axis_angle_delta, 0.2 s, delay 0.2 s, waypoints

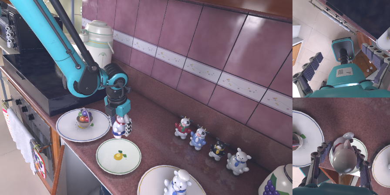R 298 -602 100, 22 -17 -96, -63 -78 -1, 66. L 502 -56 291, 0 0 -100, 0 -100 0, 116. Camera -249 -570 560, 86 -17 -48, -9 -98 20

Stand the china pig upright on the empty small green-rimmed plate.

right position: -6.3 -1.1 -2.4; rotation: 0.16 0.94 0.30 0.6; gripper: 5.6
left position: 0.0 0.0 0.0; rotation: -0.22 -0.98 -0.01 0.1
